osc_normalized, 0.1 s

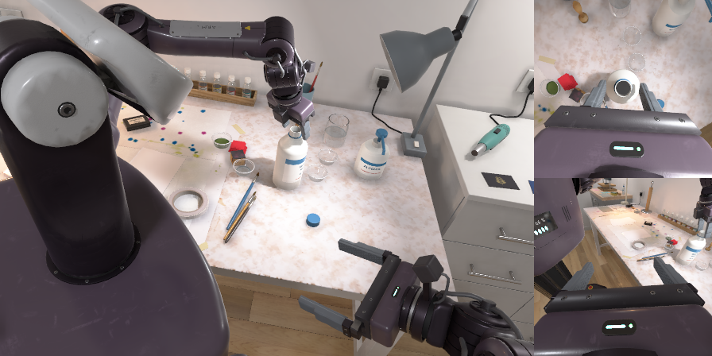R 338 -76 263, -26 91 -32, 94 31 12, 110. L 616 317 191, 42 7 -91, 17 -99 0, 60. Camera 33 -247 746, 49 55 -68, 80 -59 10

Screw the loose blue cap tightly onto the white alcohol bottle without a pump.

[0.000, 0.000, 0.000, 0.000, 0.000, 0.000, -1.00, -0.015, -0.001, 0.036, -0.027, 0.011, 0.048, -0.08]
